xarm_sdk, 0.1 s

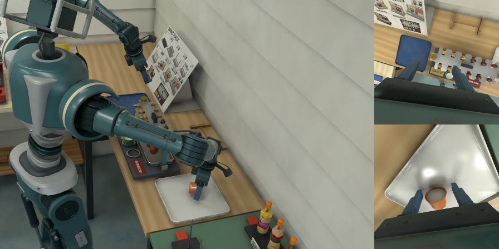R 421 -341 26, -8 8 -99, -77 -64 1, 72. L 463 95 304, 39 6 -92, -28 -94 -18, 80. Base. Camera -539 -1258 1209, 57 60 -56, 77 -64 9
right.set_servo_cartesian([420.8, -340.9, 25.9, 179.4, 6.9, -50.1])
right.set_gripper_position(555)
left.set_servo_cartesian([463.4, 94.7, 304.1, -168.7, -20.7, -20.8])
left.set_gripper_position(619)
base.move(0.0, 0.0, 0.0)

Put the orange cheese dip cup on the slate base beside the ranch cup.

right.set_servo_cartesian([419.8, -338.6, 26.3, 179.0, 19.8, -50.2])
left.set_servo_cartesian([463.9, 94.8, 303.9, -168.7, -20.7, -20.8])
